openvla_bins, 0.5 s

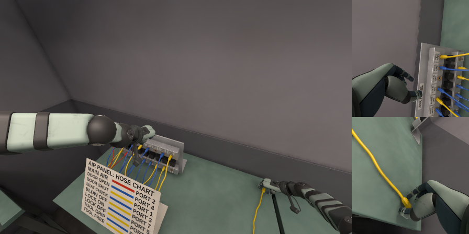R 524 436 698, 8 74 67, -73 -41 55, 16, tips 13 19 104, 12 60 105, 6 36 62, -8 34 55. L -131 105 529, -28 50 82, -71 47 -53, 17, tips 12 -19 105, 13 -60 105, 5 -36 62, -8 -34 55. Base. Camera 1592, 0 -82 -58

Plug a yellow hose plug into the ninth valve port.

128 128 128 128 128 128 24 128 133 128 129 121 128 128 128 128 128 128 128 128 128 128 128 128 128 55 128 128 128 128 128 128 128 128 128 128 128 128 128 128 128
